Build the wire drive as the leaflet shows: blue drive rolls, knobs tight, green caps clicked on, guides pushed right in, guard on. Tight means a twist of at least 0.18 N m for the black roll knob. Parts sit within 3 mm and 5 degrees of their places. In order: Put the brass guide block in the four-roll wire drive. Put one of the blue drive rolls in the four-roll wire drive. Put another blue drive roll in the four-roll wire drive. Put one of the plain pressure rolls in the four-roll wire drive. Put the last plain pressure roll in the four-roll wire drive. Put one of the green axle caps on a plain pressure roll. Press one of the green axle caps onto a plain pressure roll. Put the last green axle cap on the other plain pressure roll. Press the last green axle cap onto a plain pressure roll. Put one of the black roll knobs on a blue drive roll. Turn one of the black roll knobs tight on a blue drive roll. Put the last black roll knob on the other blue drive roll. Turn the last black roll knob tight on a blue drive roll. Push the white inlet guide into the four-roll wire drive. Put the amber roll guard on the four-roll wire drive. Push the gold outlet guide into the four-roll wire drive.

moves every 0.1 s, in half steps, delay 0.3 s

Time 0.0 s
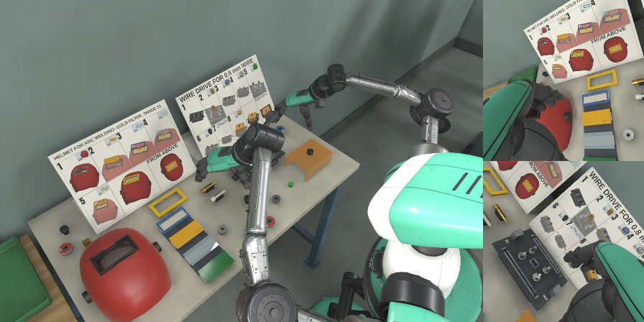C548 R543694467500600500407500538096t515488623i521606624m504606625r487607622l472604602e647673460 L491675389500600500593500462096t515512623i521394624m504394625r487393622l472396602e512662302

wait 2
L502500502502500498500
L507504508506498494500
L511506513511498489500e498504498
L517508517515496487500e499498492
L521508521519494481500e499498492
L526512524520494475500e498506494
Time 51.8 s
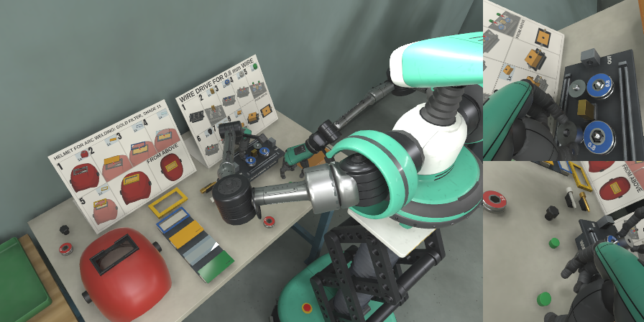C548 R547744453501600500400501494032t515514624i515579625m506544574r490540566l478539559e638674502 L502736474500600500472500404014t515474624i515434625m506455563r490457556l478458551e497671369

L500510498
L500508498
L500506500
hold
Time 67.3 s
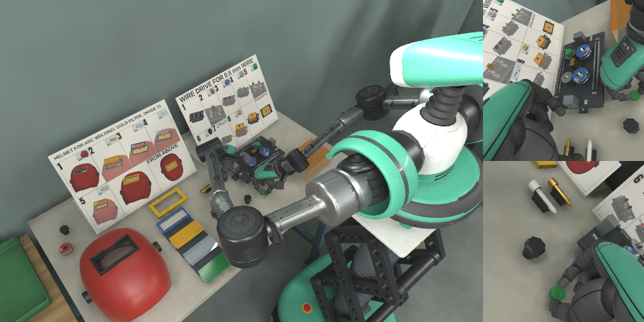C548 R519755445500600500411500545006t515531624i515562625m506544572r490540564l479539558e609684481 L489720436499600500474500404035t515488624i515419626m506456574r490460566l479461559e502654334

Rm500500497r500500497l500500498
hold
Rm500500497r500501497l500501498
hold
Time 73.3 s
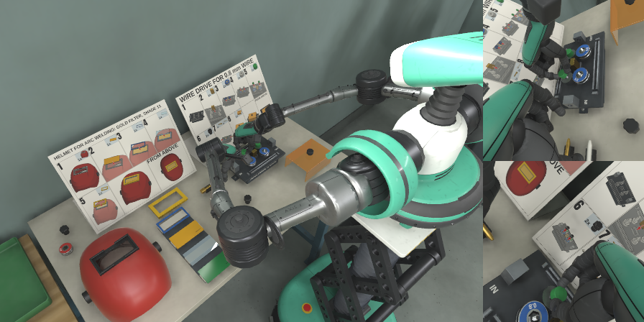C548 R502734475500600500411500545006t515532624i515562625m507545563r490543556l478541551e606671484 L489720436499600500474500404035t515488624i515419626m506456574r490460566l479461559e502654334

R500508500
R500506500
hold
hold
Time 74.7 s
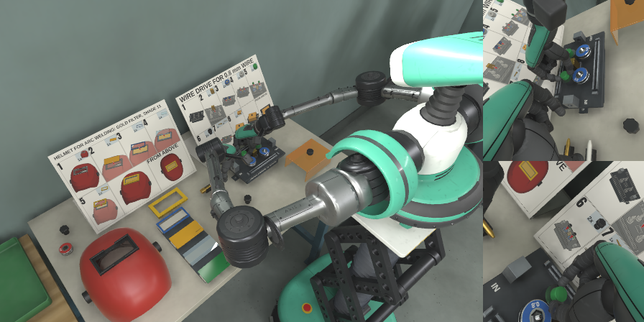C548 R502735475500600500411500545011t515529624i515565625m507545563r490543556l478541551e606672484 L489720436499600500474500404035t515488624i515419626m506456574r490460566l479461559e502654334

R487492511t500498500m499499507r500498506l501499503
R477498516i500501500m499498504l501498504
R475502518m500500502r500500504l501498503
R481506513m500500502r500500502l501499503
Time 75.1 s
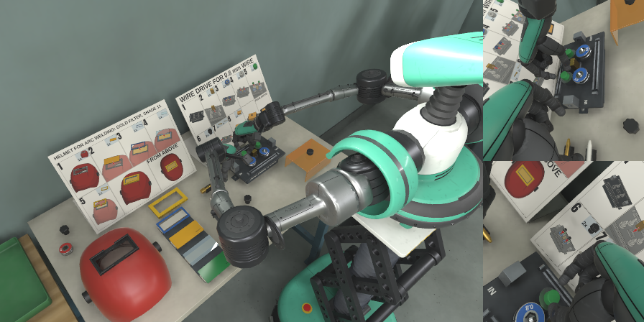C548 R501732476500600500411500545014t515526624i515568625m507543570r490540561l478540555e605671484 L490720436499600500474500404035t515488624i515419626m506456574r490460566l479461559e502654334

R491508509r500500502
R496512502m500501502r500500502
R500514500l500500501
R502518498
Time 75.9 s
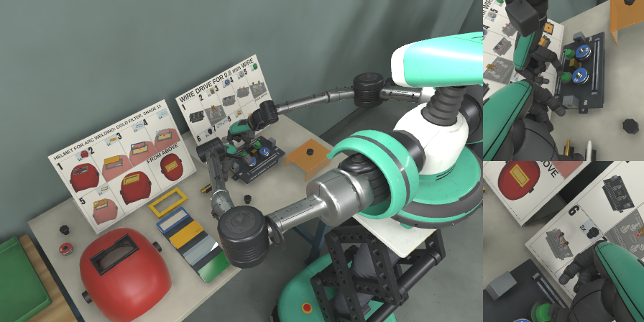C548 R497733479499600500410500544015t514526624i515569625m506543574r490540566l479539559e602671480 L490720436499600501474500404035t515488624i515419626m506456574r490460566l479461559e502654334

Rt503499502
hold
Rt504498502
R502522502t504494501i499504500e502502504 L498504502500496500500t500501500i500499500
R512484505t505487501i500509500e516486525 L510516497500480500500
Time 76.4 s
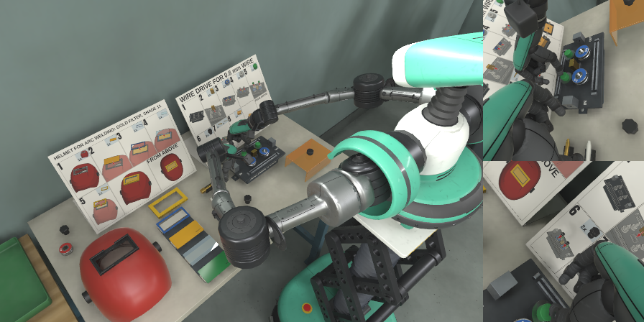C548 R497733478500600499410500544015t513526624i515569625m506543574r490540566l479539559e602671480 L490720436499600501474500404035t515488624i515419626m506456574r490460566l479461559e502654334

R529446508t505483501i500510500e531474546 L523532490500462500500
R555438518500500502500t501487500e556474564 L535544490500450502500
R586462526t498497499e577484569 L545548489500444502500
R605484535t497502499e595492570 L549554491500442500500
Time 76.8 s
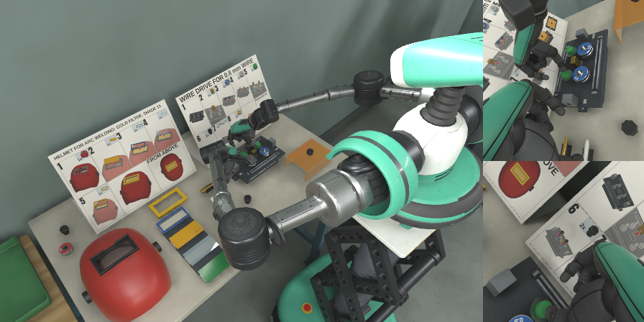C548 R499729479500600500410500545029t518516625i515577625m506544574r490540566l479539559e604669485 L492723435499600500487500401036t515489624i515418626m506456574r490460566l479461559e503654332

R613488541e605492565 L548556493502440500500
R617490542t499502500e612492557 L540554495502444500500
R621488542e619488548 L530540498502454500500
R621488542e623486538 L520526499502468500500
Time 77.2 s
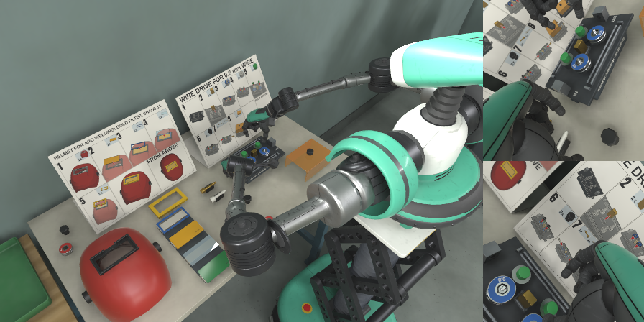C548 R518724485499600500410499545033t516513624i515579625m506544574r490540566l479539559e622666498 L501734433499600500526500403037t515489624i515418626m506456574r490460566l479461559e504655330

R623490542500500498500e622486526
R611490537e609484515
R586492528
R555496518
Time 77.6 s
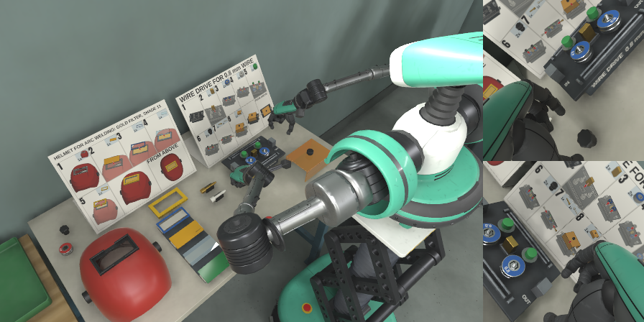C548 R542722494499600500411499545032t516514624i515579625m506544574r490540566l479539559e647664506 L506740433500600501548501412037t515489624i515418626m506456574r490460566l479461559e503658333

R527498508
hold
hold
hold
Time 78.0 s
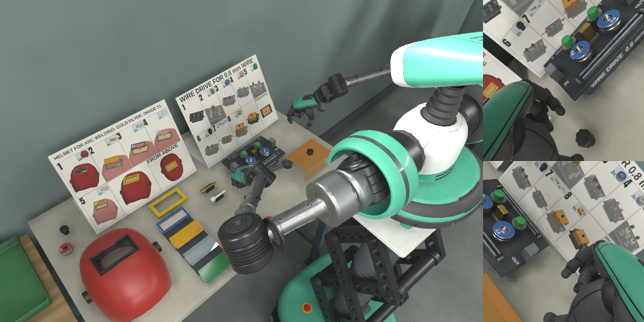C548 R555720498500600500410500545032t515514624i515579625m506544574r490540566l479539559e660662507 L506740433500600501548501412037t515489624i515418626m506456574r490460566l479461559e503658333

L502514500t500495500i500505500
L502528502498500500500t500489500i500510500
L504540502t500488500i500512500
L502544502t500489500i500513500
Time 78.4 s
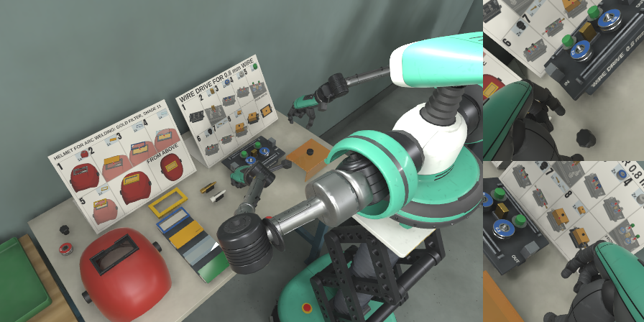C548 R555720498500600500410500544032t515514624i515579625m506544574r490540566l479539559e660662507 L506741433500600501548501412035t515488624i515419626m506456574r490460566l479461559e503658333

L502540500t500491500i500512500
L500530500t500491500i500507500
L500516498t500500499i500504499
Lt501496498i501508497m500500499r500500499l500499499
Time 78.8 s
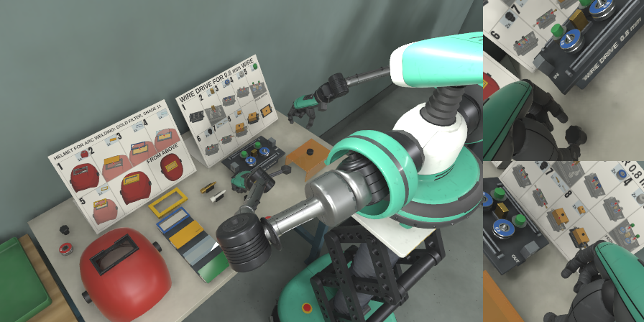C548 R555720498500600500410500545032t515514624i515579625m506544574r490540566l479539559e660662507 L506749433500600500548500412014t515474624i515434626m506456574r490460566l479461559e502663336

L500502500t501491497i502513496m500500497r500500497l501500498
Lt501487497l501500497
R500498500 Lm500500497r500500497l501500497
Lm500500497r500500497
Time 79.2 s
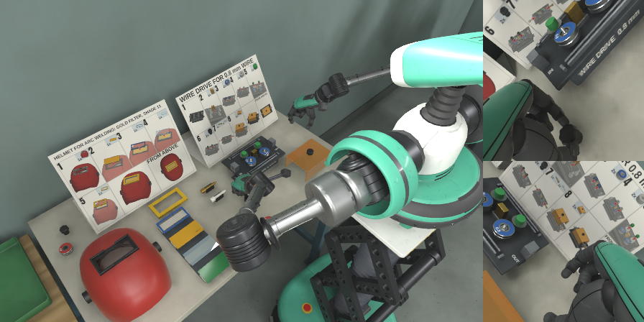C548 R555720498500600500410500545032t515514624i515579625m506544574r490540566l479539559e660662507 L506751433500600500548500412012t515474624i515437625m506456573r490460565l479461558e502664337

L500494502m500500497r500500497l500500498
L498466506500490500500i502511497m500500497r500500497l500500498
L497436518502478502500
L501430540502452502500m500500497r500499497l500499498
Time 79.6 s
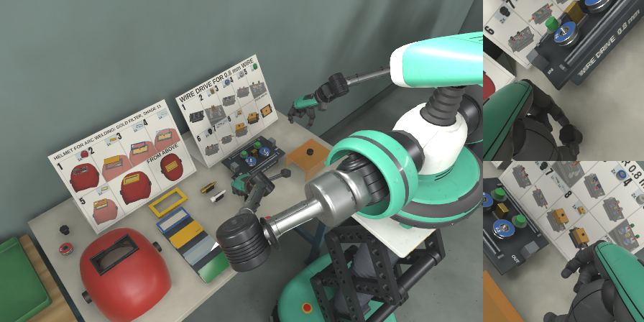C548 R555720498500600500410500544032t515514624i515579625m506544574r490540566l479539559e660662507 L506751433500600500548500412012t515474624i515437625m507456569r490460561l479461555e502663337

L504444562500428500500
L505454576500414500500m500500497l500499498
L503458578500410500500m500500497r500499499l500499499e489566639
L505458578500410500500e502558650
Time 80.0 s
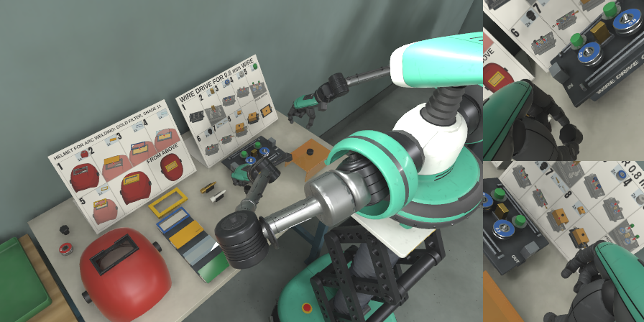C548 R555720498500600500410500545032t515514624i515579625m506544574r490540566l479539559e660662507 L506739440500600501572501431012t515473624i516437625m507456566r490459558l479460553e500667343

L505458576500412500500e514548651
L506462568498422500500m500499499r499499499l500499499e527538640
L506466560498430500500e528518622
L505478550498442502500e519484601
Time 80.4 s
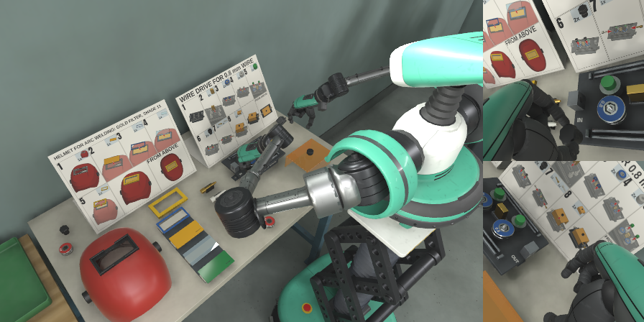C548 R555720498500600500410500545032t515514624i515579625m506544574r490540566l479539559e660662507 L506731455500600501599500486012t515473624i516437625m507456563r490459557l478459552e500679371

L502500536500458502500e513476573
L499512522500474502500e511484543
L501512508500488500500
R500500498
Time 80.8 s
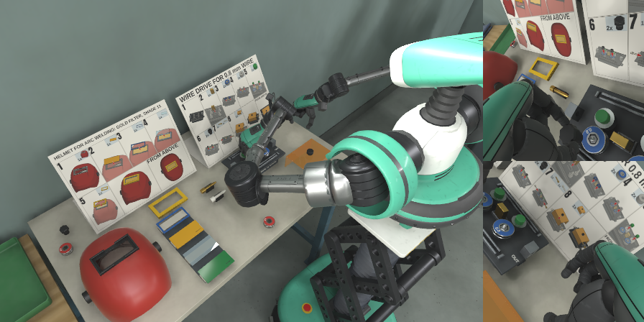C548 R555720498500600500410500545032t515514624i515579625m506544574r490540566l479539559e660662507 L507726466499600500596501527012t515473624i516437625m507455562r490458556l478458551e504678392

hold
hold
L502500502
L504502504e498494504
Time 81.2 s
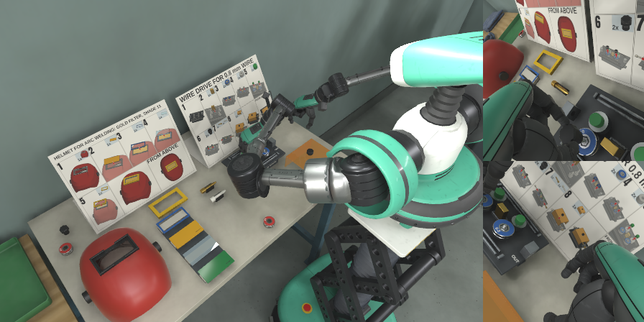C548 R555720498500600500410500545032t515514624i515579625m506544574r490540566l479539559e660662507 L507728467499600500595501532012t515473624i516437625m507455562r490458556l478458551e505678394

L504506504e496490506
L502508502e496490504
L502510500e498492502
L500510498e498490502
L500510500e496488502
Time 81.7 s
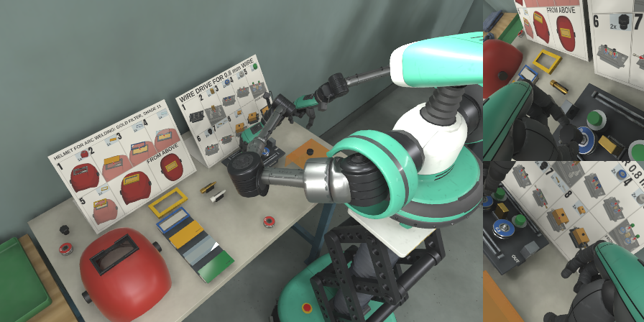C548 R555720498500600500410500545032t515514624i515579625m506544574r490540566l479539559e660662507 L508729467499600500595501532012t515473624i516437625m507455562r490458556l478458551e505677395

L500510500t502488497r500499499e496492502
L500510500e498494502
L500504500
hold
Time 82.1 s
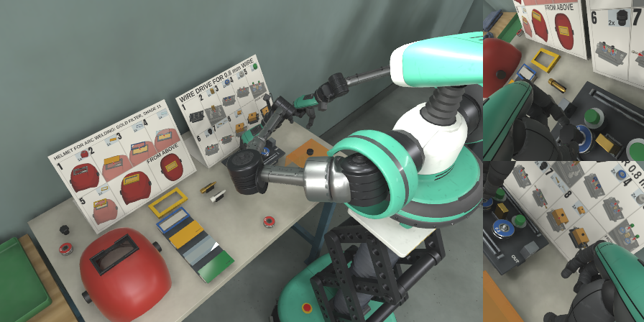C548 R555720498500600500410500545032t515514624i515579625m506544574r490540566l479539559e660662507 L508731467499600500595501532012t515473624i516437625m507455562r490458556l478458551e504675396

hold
hold
L498498500500514500500
L496496498500534500500
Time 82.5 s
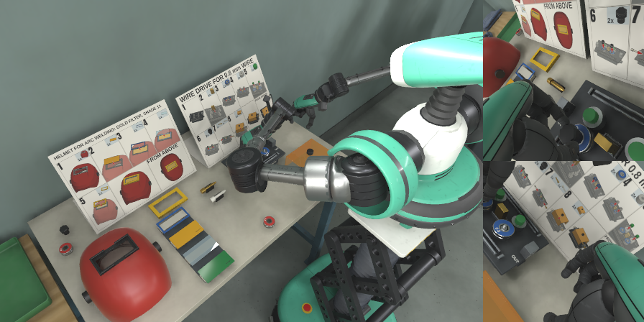C548 R555720498500600500410500545032t515514624i515579625m506544574r490540566l479539559e660662507 L508732467499600500595501532012t516473624i516437625m507455562r490457556l478458550e504674396

L494496500500566500500
L494496500500594500500
L496496500500610500500e466464412
L496496500500614500500
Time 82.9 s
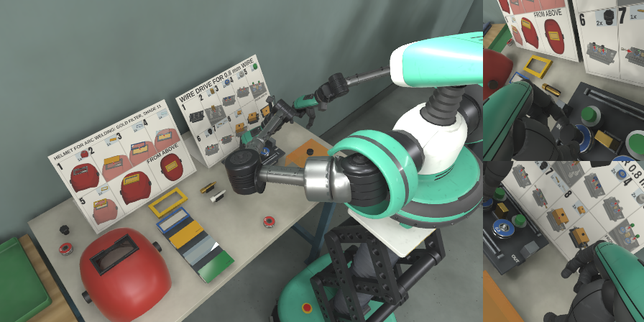C548 R555720498500600500410500545032t515514624i515579625m506544574r490540566l479539559e660662507 L508732467499600500600500509012t517474624i516437625m507455562r490457556l478458550e502672391

L496496502500616500500e478460407
L498496500500616500500
L498498500502612498500t497488497
L498498500502608498500e493454456
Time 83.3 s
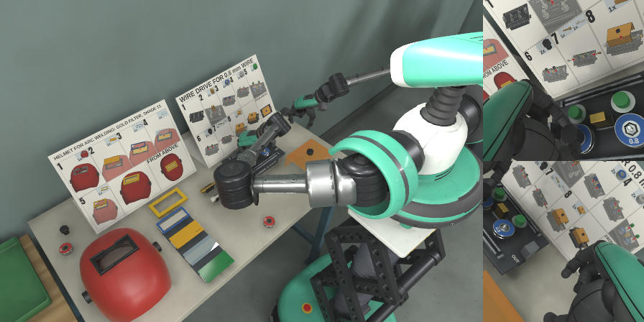C548 R555720498500600500410500545032t515514624i515579625m506544574r490540566l479539559e660662507 L508732468499600499577500436013t518474624i516438625m507455562r490457556l478458550e496665374

L498498500502596498500e493442484
L496496500502580500500e494444504
L496498498502572500500
L496498498500570500500
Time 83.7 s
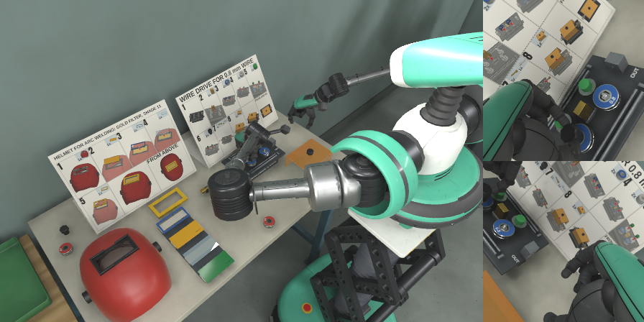C548 R555720498500600500410500545032t515514624i515579625m506544574r490540566l479539559e660662507 L508732468499600499513499401012t517473624i516437625m507455562r490457556l478458550e494657365

L496498498500570498500
L496498500500570498500e502516526
L496498500500580498500
L496496500500596500500
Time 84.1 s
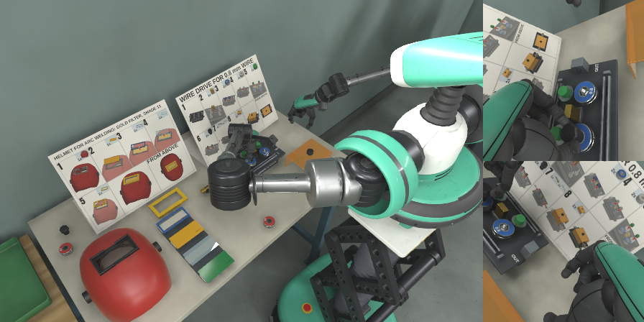C548 R555720498500600500410500545032t515514624i515579625m506544574r490540566l479539559e660662507 L508732468499600500464499407012t517473624i516436626m507455562r490457556l478458550e494654367

L498498500500608498500e511524581
L498498500500614498500t497491498i502514496
L498496500500616498500
L498496500500616500500e537508610
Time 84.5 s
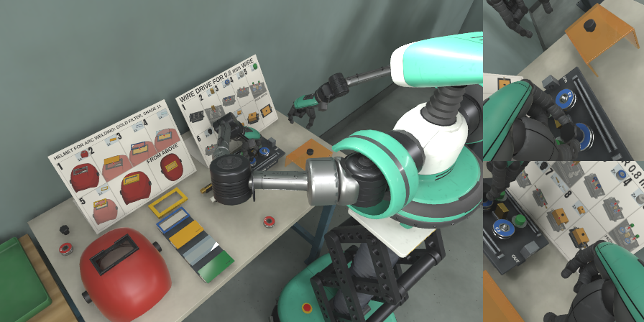C548 R555720498500600500410500545032t515514624i515579625m506544574r490540566l479539559e660662507 L508732467499600500416499446011t517472624i515436626m507455562r490457556l478458550e495659378

L498498500498614500500
L498498500498614502500
L498498500498614502500e550494585
L498496500498616502500
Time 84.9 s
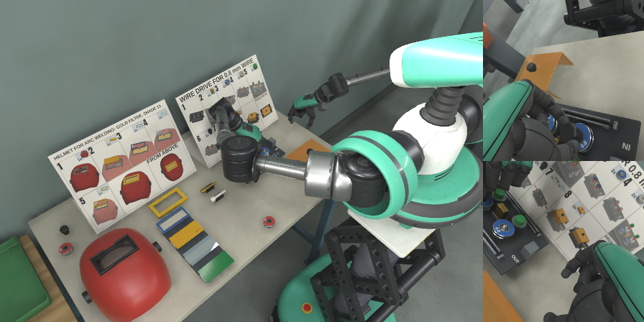C548 R555720498500600500410500545032t515514624i515579625m506544574r490540566l479539559e660662507 L508732467500600501403499523011t516472624i516435626m507455562r490457556l478458550e502661399

L498496500498596500500
L498496500498552500500
hold
hold
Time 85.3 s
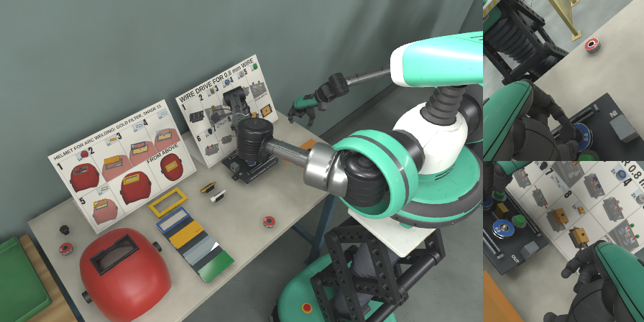C548 R555720498500600500410500545032t515514624i515579625m506544574r490540566l479539559e660662507 L508732467500600501445499584012t515472624i516436626m507455562r490457556l478458550e510660412

L498498500500496500500t500492498i501511497
L498498502500488500500t500497499i500504499
L498498502500480502500t500501500i500499500
L498498500500468502500
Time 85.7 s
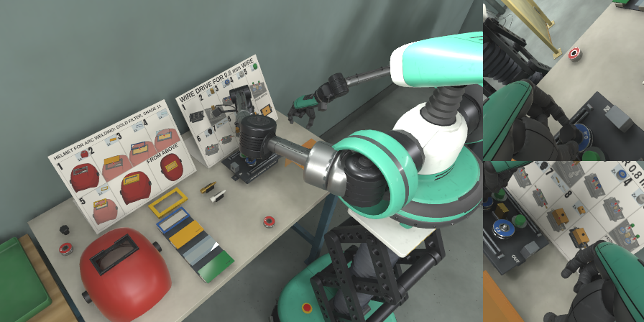C548 R555720498500600500410500545032t515514624i515579625m506544574r490540566l479539559e660662507 L508732467500600501451499587012t514472624i515436626m507455562r490457556l478458550e511660413

L500500500500434500500t501502500i501499500e480500471
L500500502502398500500t501503500i500499500
L498500502502378500500t501505500i500495499m500500501r500500501l500500501
L498500500502374498500t500503500m500501505r500502504l500501504e445500399
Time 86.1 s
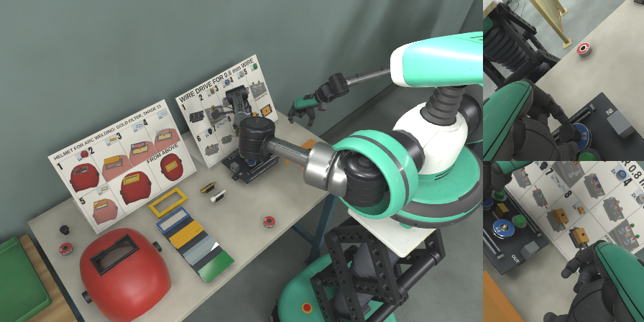C548 R555720498500600500410500545032t515514624i515579625m506544574r490540566l479539559e660662507 L508732467499600500430499571014t514473624i515433626m507455562r490457556l478458550e509661410

L498498500502372498500m500502507r500503505l501503504
L498498500502372498500m500502508r500502506l500501504
L498496500502372500500i499501500m499500506l500500502e468480382
L500498498502376500500m499500505l500500502
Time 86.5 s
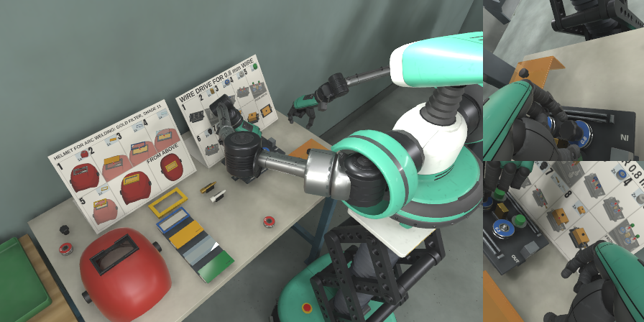C548 R555721498500600500410500545032t515514624i515579625m506544574r490540566l479539559e660662507 L507732468498600500400498493020t515477624i515428625m507456567r490459559l478460554e499661392

L502498498504394500500i500501500m500500502r500500502e489468419
L504498498504416500500m500500502r500500502l501500502
L502498500502428500500r500500502e496462470
L502502500502430500500r500500502l500500502
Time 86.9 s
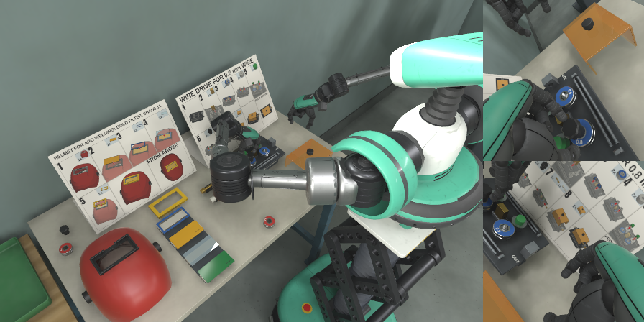C548 R555720498500600500410500545032t515514624i515579625m506544574r490540566l479539559e660662507 L507732468499600499439499421020t515477624i515428625m506457573r490460563l478460556e494656372

L500500500502432500500e499482486
L502496500502434500500l500500501
L502498498500436500500l501500501
L500500498500428500500
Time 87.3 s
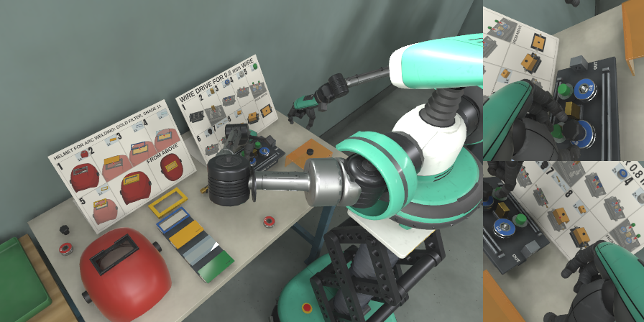C548 R555720498500600500410500544032t515514624i515579625m506544574r490540566l479539559e660663507 L507732468499600500484500401020t515477624i515429625m506457574r490460566l478460559e494650367

L498500500502414500500
L498498502502404502500
L500498502500392502500
L500500502500380502500
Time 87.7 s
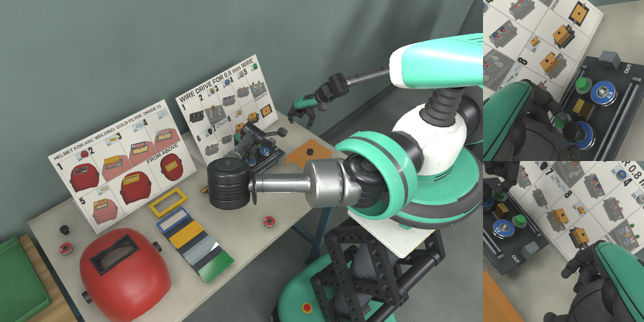C548 R555720498500600500410500544032t515514624i515579625m506544574r490540566l479539559e660662507 L507732467500600500534500406020t515477624i515429625m506457574r490460566l479460559e494653367

L502500500500374502500e519528601
L502500498500372500500
L502498500498372500500t501499500e537530606
L504502498498372500500
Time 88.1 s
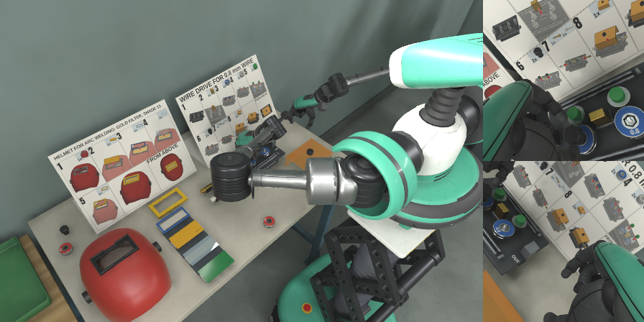C548 R555720498500600500410500545032t515514624i515579625m506544574r490540566l479539559e660662507 L507732467500600501591500459020t514478624i515429625m506457574r490460566l479460560e496659381

L506500500498374500500e544528585
L506502498496380498500e541502577
L504500498496418498500e528486554
L502498500498464500500
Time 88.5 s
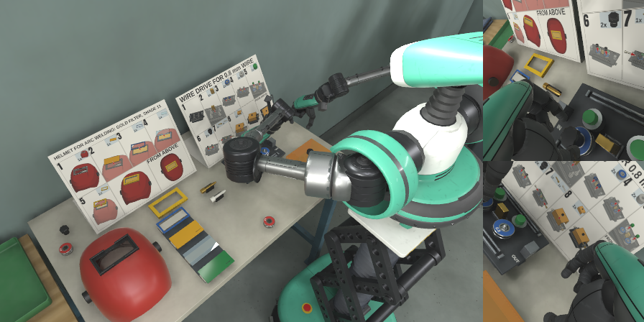C548 R555720498500600500410500545032t515514624i515579625m506544574r490540566l479539559e660662507 L507732467499600502589500545020t515478624i515429625m506457574r490460566l479460560e503666399

L502500498
hold
hold
hold
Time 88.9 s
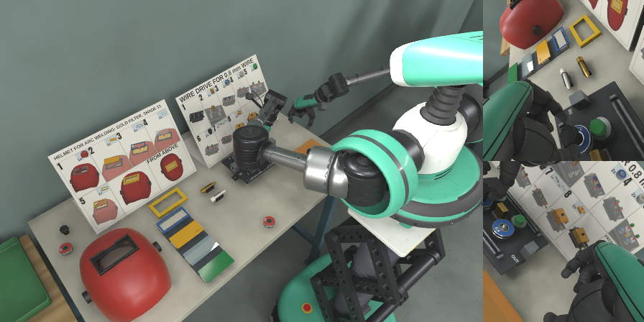C548 R555720498500600500410500545032t515514624i515579625m506544574r490540566l479539559e660662507 L508732467499600501567500574019t515477624i515429625m506457574r490460566l479460560e507664406

L502502502498502498500t500496500i500504500
L504504502498506496500i500509500
L504504502500510498500t500496500i500504500
L502502500500512500500t500496500i500505500
L500500500500518500500i499500500
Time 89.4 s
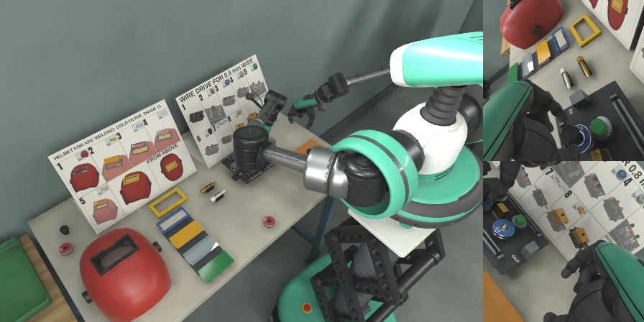C548 R555720498500600500410500545032t515514624i515579625m506544574r490540566l479539559e660662507 L508732467500600500568500574016t515475624i515431625m506457574r490460566l479460560e507664407

L500500500500530500500t500498499i500504499
L498500500500562500500t500492498i501510497m500500498r500500498l500500498
L498500498502594500500t500487496i503516495m500500497r500500497e467468450
L498498498502610500500t500486496i503516495m500500497r500500497l501500497
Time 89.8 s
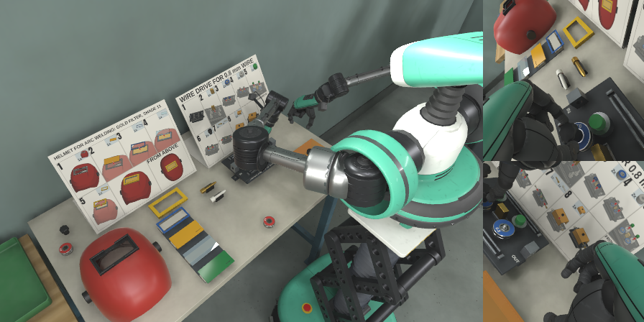C548 R555720498500600500410500545032t515514624i515579625m506544574r490540566l479539559e660662507 L508732467500600500575500566013t516473624i515433626m506457574r490460566l479460560e506663405

L498498500500614498500t500485496m500500497r500500497
L498498500500614498500i502514496m500500497r500500497l501500498e466468414
L498498500502616500500m500500497r500500497l500500498
L498498500502616500500m500500497r500500497l500500498e478474405
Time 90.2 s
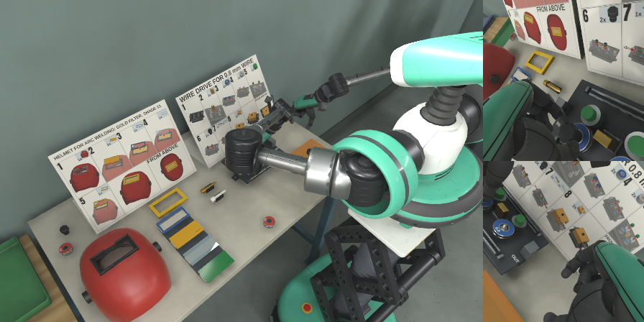C548 R555720498500600500410500545032t515514624i515579625m506544574r490540566l479539559e660662507 L508733467500600500600500507011t516472624i516436625m506457571r490460563l479460557e499657393

L496498502502614498500
L496500502502612498500m500500497r500499497l500499498e491474424
L498500500502610498500
L498498500502592498500m500500497l500499498e501466482
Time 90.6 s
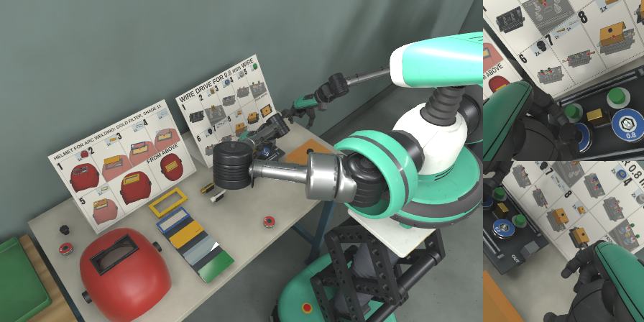C548 R555720498500600500410500545032t515514624i515579625m506544574r490540566l479539559e660662507 L508733467500600499573499432011t516472624i516436625m506457567r490460560l479460554e494652375

L496498502502570498500
L496498502502556498500m500499498r500499499l500499499
L496500502502554498500
L496500502500554500500e498520502
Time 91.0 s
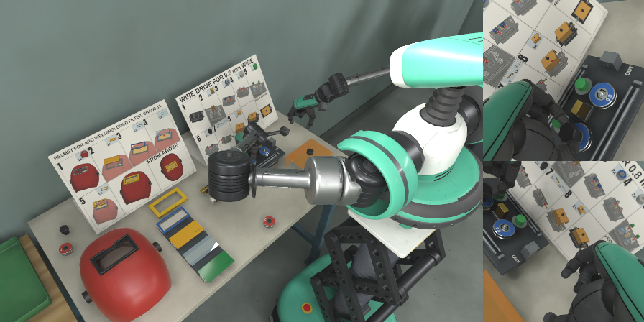C548 R555720498500600500410500545032t515514624i515579625m506544574r490540566l479539559e660661507 L509732467500600499511499401011t516472624i516436625m506457564r490459557l478459552e494645369

L496500504500558500500m500499500r499499499e498554496
L496500502500562498500e500568496
L496498502500566496500e505560510
L496500502500582496500
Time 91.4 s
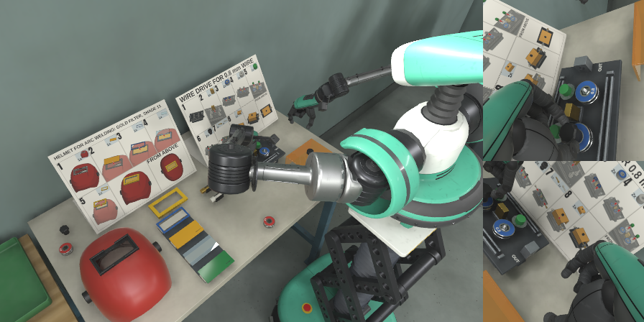C548 R555721498500600500410500544032t515514624i515579625m506544574r490540566l479539559e660663507 L508733468499600500473499404012t516473624i516436625m506456563r490459557l478458551e494649370

L498500502500602498500
L498500502500614498500
L500498502500616496500e525518609
L500498502500616496500
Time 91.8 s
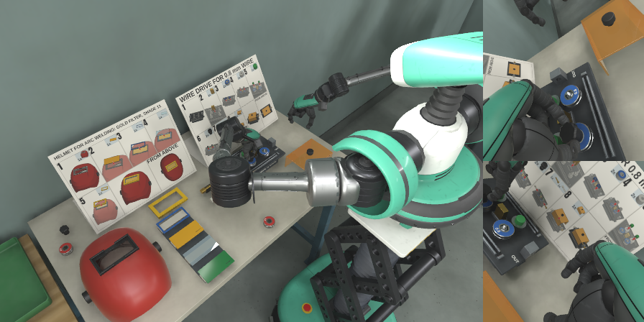C548 R555720498500600500410500545032t515514624i515579625m506544574r490540566l479539559e660662507 L508732467499600500428499431011t517472624i516435625m506455563r490458556l478458551e495659376

L500498502498616498500
L502498500498614498500t497487496i502516495r500499500e551494609
L502498500498614500500
L502498500498616500500
